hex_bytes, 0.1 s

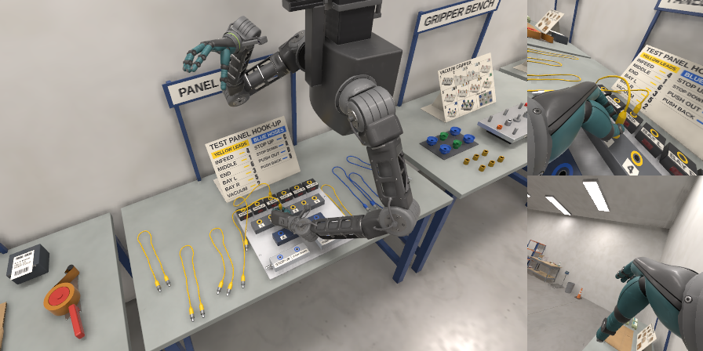R -185 373 818, -30 65 -70, -53 -72 -44, 96, tips 15 -12 123, 21 106 124, 4 106 125, -13 107 122. L -16 1040 900, 2 53 85, 99 7 -7, 2, tips 18 -34 124, 16 -57 126, 7 -45 63, -10 -43 55. Base. Camera 1109, -6 68 73, 100 9 0

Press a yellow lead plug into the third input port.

800800800800800800000800800800800800800800800800800800800800800800800800800FFF8007D87E680481B7D8800800800800800800800800800
